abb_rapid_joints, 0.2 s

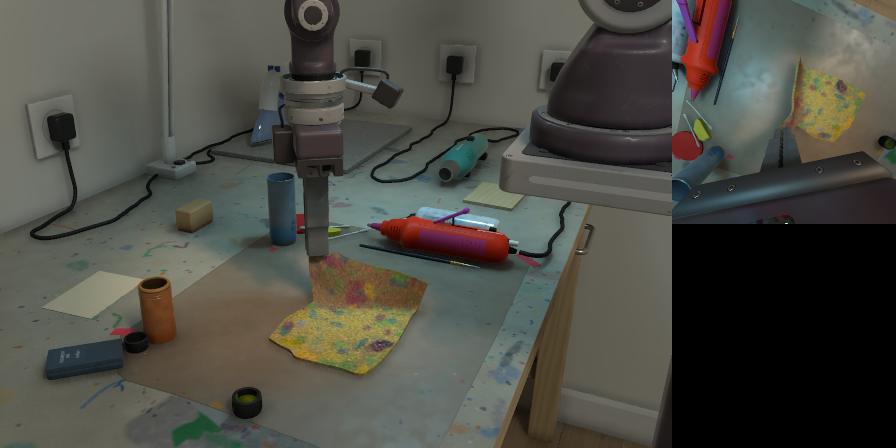R joints -7 48 -2 138 -24 -5 -5, 401 -14 67, -1 0 -100, -56 83 1, 2. Camera 72 601 381, 41 -83 -38, -90 -44 -1
MoveAbsJ [-7.2,47.5,-2.4,137.6,-24.1,-5.1,-4.7], vmax, fine, tool0;
g_MoveTo 2.3;

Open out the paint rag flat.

MoveAbsJ [-4.7,52.7,-5.5,135.0,-30.1,-8.7,-12.1], vmax, fine, tool0;
g_MoveTo 0.4;
